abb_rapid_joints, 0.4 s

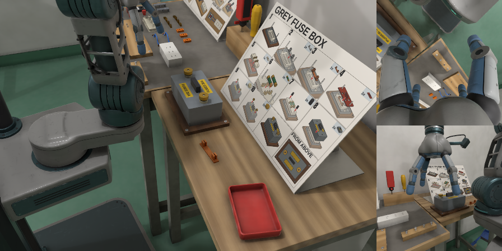R joints 13 -66 -22 112 -20 90 -15, 334 150 176, 0 0 -100, 4 100 0, 160, tips 0 -92 158, 92 0 158, 0 92 158, -92 0 158. Torso joints 455. Base. Camera 28 -737 633, 37 66 -65, 87 -49 0
MoveAbsJ [13.2,-65.7,-22.0,112.3,-19.8,89.8,-15.5], vmax, fine, tool0;
g_MoveTo 160.4;
Set_thumb [0.0,-92.0,157.7];
Set_index [92.2,0.0,157.7];
Set_middle [0.0,92.2,157.7];
Set_ring [-92.2,0.0,157.7];
Set_torso [455.0];
Set_base [0.0,0.0,0.0];

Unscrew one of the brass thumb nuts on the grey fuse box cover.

MoveAbsJ [17.6,-67.1,-21.9,113.1,-6.1,88.8,-2.7], vmax, fine, tool0;
g_MoveTo 129.1;
Set_thumb [0.0,-71.6,157.8];
Set_index [72.3,0.0,158.0];
Set_middle [0.0,72.3,158.0];
Set_ring [-72.3,0.0,158.0];
Set_base [0.1,0.0,0.0];
